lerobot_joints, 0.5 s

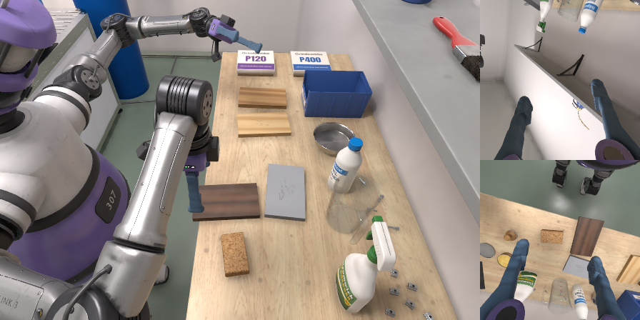R joints 104 20 -70 92 -75 114 -103, 438 -77 294, 0 0 -100, 0 100 0, 100. L joints 29 91 -18 104 -8 32 -39, 525 388 362, 70 -71 5, 60 55 -58, 100. Torso joints 248. Camera 532 -440 779, -2 66 -75, 100 3 0
{"right_j1.pos": 103.9, "right_j2.pos": 20.1, "right_j3.pos": -69.8, "right_j4.pos": 91.8, "right_j5.pos": -74.9, "right_j6.pos": 113.9, "right_j7.pos": -102.8, "right_grip.pos": 100, "left_j1.pos": 29.1, "left_j2.pos": 90.7, "left_j3.pos": -18.2, "left_j4.pos": 103.6, "left_j5.pos": -8.4, "left_j6.pos": 32.1, "left_j7.pos": -39.1, "left_grip.pos": 100, "t1.pos": 248.4}

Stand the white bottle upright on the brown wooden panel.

{"right_j1.pos": 104.0, "right_j2.pos": 20.1, "right_j3.pos": -69.7, "right_j4.pos": 91.7, "right_j5.pos": -74.8, "right_j6.pos": 114.0, "right_j7.pos": -102.8, "right_grip.pos": 100, "left_j1.pos": 56.9, "left_j2.pos": 72.0, "left_j3.pos": -52.9, "left_j4.pos": 99.7, "left_j5.pos": 7.6, "left_j6.pos": 7.0, "left_j7.pos": 0.7, "left_grip.pos": 100, "t1.pos": 247.9}
